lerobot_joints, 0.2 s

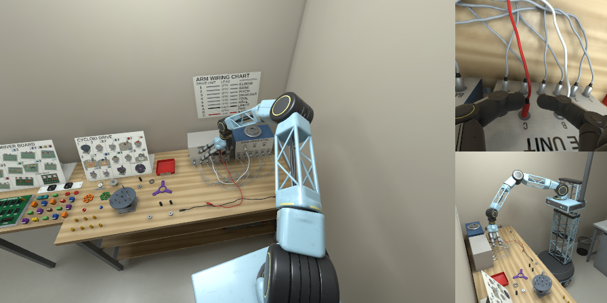R joints 30 72 40 77 -47 40 -67, 884 -56 135, 14 13 -98, 3 99 14, 16, tips 0 -21 158, 30 124 157, 0 19 160, -30 125 157. Torso joints 721. Base. Camera 18 178 1075, 67 -22 -71, -31 -95 0
{"j1.pos": 29.9, "j2.pos": 72.3, "j3.pos": 40.2, "j4.pos": 76.8, "j5.pos": -47.3, "j6.pos": 40.0, "j7.pos": -66.7, "grip.pos": 11, "thumb_x.pos": 0.0, "thumb_y.pos": -21.0, "thumb_z.pos": 158.0, "index_x.pos": 30.3, "index_y.pos": 124.2, "index_z.pos": 156.8, "middle_x.pos": 0.0, "middle_y.pos": 18.7, "middle_z.pos": 160.1, "ring_x.pos": -30.3, "ring_y.pos": 124.5, "ring_z.pos": 157.0, "t1.pos": 721.4, "forward.pos": 0.0, "left.pos": 0.0, "turn_left.pos": 0.0}

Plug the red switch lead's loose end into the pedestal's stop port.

{"j1.pos": 30.7, "j2.pos": 68.6, "j3.pos": 38.8, "j4.pos": 84.5, "j5.pos": -48.1, "j6.pos": 36.2, "j7.pos": -63.0, "grip.pos": 11, "thumb_x.pos": 0.0, "thumb_y.pos": -21.2, "thumb_z.pos": 158.0, "index_x.pos": 30.3, "index_y.pos": 123.8, "index_z.pos": 157.2, "middle_x.pos": 0.0, "middle_y.pos": 19.3, "middle_z.pos": 160.2, "ring_x.pos": -30.3, "ring_y.pos": 124.8, "ring_z.pos": 156.7, "t1.pos": 721.4, "forward.pos": 0.0, "left.pos": 0.0, "turn_left.pos": 0.0}
